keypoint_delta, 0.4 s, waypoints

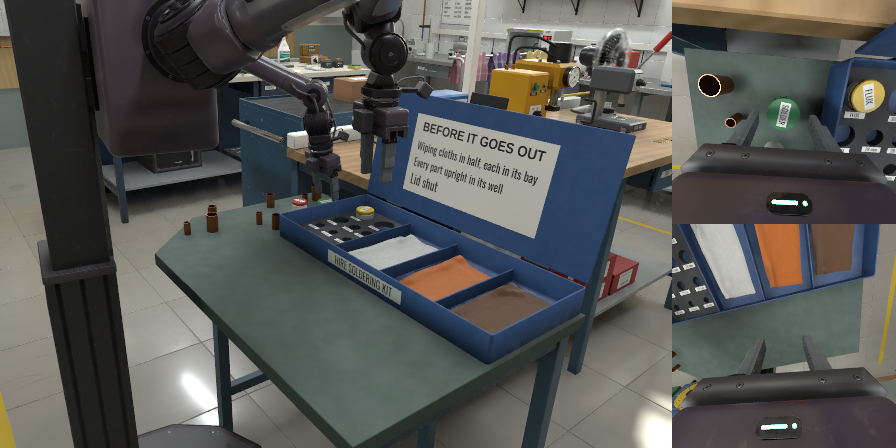R 81 280 952, -1 100 0, 49 0 -87, 53. L -12 500 1477, 14 99 10, 60 0 -80, 70. Base. Camera 562, 1 37 93, 100 -3 0

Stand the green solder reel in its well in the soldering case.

R500500500 L501532501500500500500500500 B500500500
